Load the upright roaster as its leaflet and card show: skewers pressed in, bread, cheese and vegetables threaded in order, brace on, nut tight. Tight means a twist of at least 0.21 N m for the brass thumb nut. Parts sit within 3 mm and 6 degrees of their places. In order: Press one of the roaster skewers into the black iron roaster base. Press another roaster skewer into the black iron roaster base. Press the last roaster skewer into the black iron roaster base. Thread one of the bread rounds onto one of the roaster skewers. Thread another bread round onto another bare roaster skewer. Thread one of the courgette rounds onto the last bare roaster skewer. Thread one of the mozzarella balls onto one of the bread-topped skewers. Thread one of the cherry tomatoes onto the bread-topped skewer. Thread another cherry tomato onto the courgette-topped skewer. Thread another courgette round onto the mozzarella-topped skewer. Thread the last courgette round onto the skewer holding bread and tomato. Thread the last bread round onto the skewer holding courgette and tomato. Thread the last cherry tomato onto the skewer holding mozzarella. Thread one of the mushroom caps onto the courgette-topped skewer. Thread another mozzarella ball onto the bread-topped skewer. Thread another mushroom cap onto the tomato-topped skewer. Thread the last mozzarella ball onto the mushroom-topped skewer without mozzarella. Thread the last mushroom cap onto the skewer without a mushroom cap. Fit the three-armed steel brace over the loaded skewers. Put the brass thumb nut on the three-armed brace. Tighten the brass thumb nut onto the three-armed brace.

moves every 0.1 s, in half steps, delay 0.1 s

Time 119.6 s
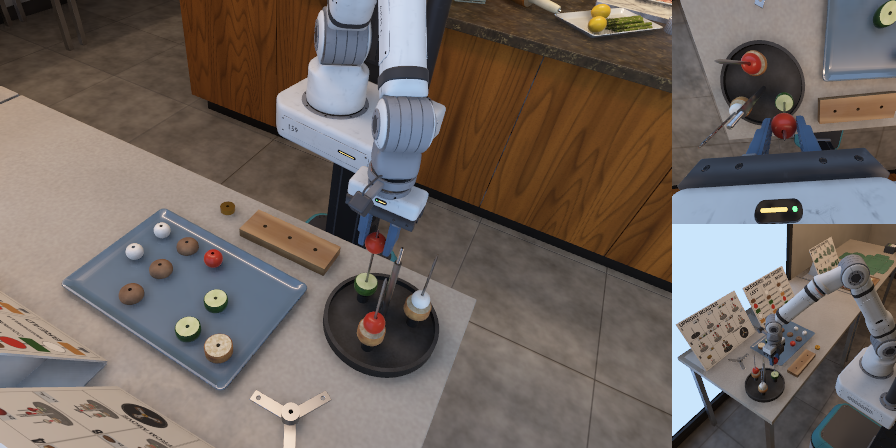C545 R525643377501600500412500548034e517524445

R498524498
R498516500
hold
hold
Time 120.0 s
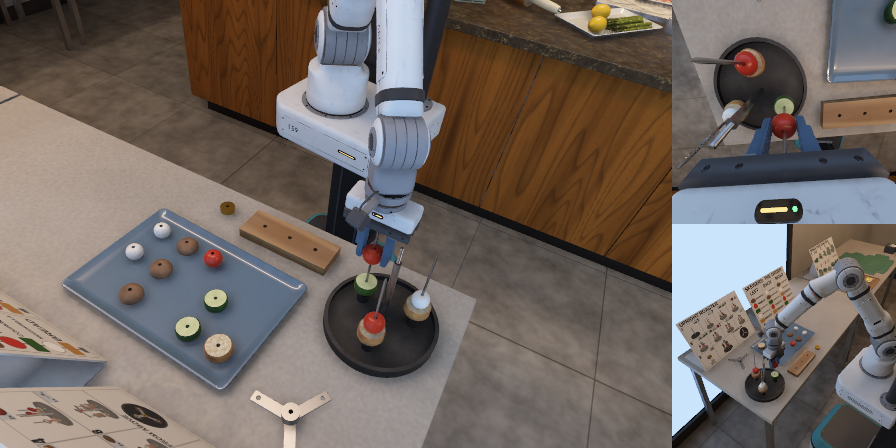C545 R525648377501600500412500548034e517525444

hold
R500500498500500500514
R500500498500500500513
hold
R500500500
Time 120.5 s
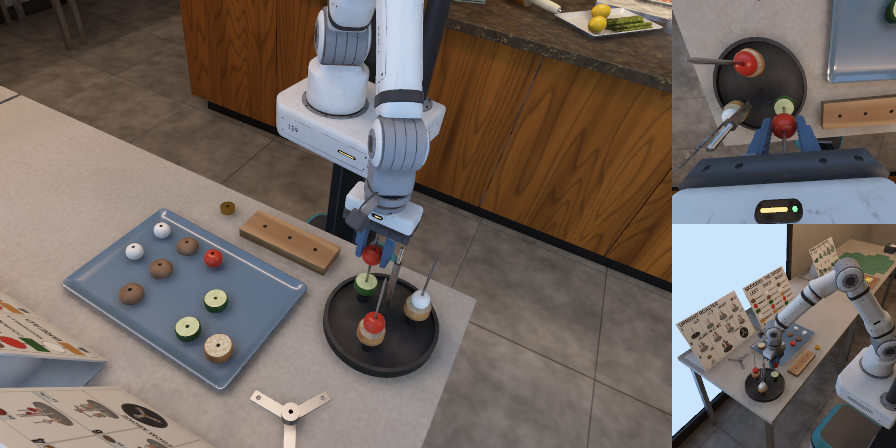C545 R525648377501600500412501548039e517525443

hold
hold
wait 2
R500492500
R500482502
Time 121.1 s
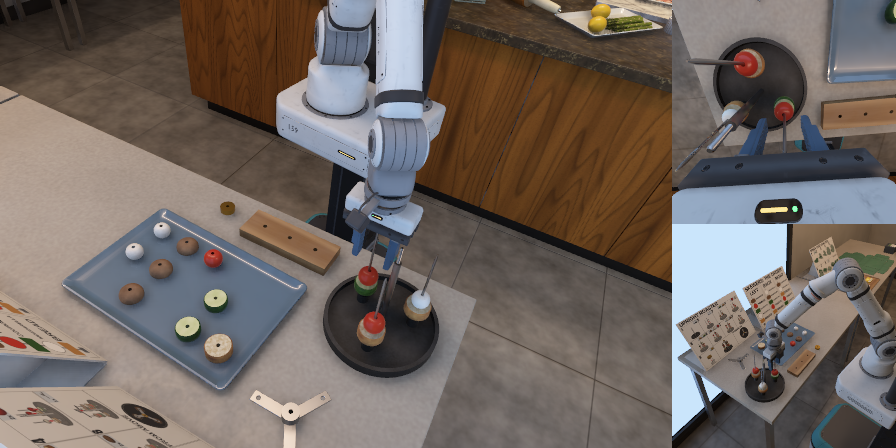C545 R525648377501600500412500548047e517525444

R500468502
R498456504
R500444502
R498434502
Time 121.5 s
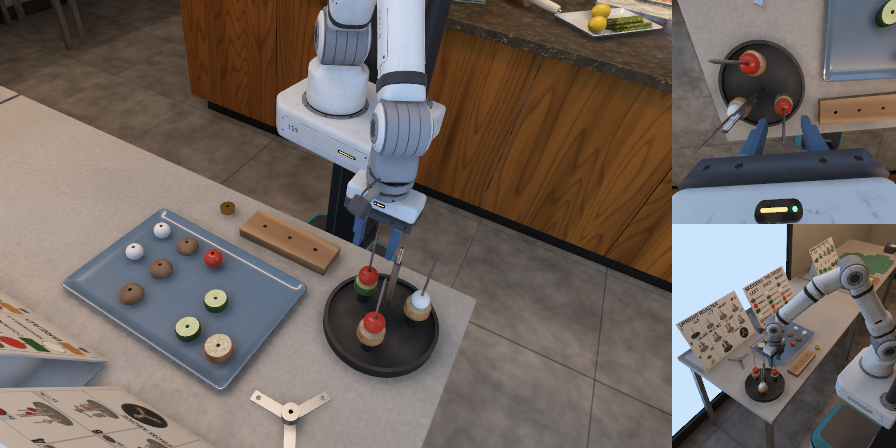C545 R524639377501600500412501548047e516522449

R488426498
R469428492500500500507
R440454484
R414484479
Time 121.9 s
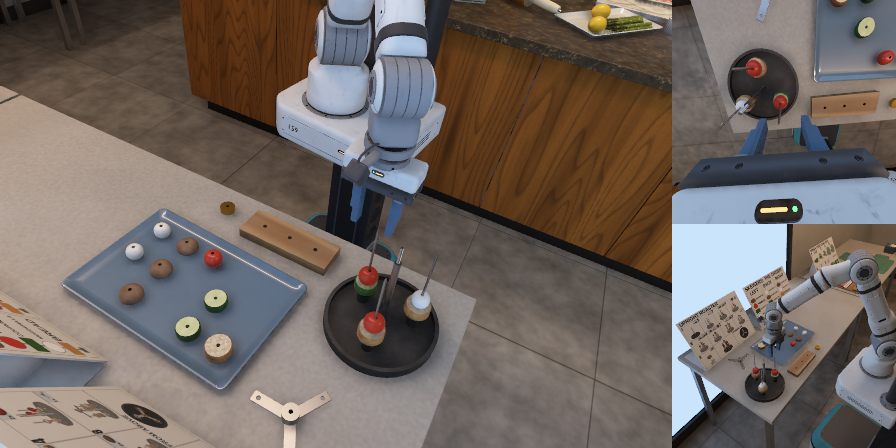C545 R518626376501600500412501548054e513518454

R401502473
R401508471
R407520472
R411534473
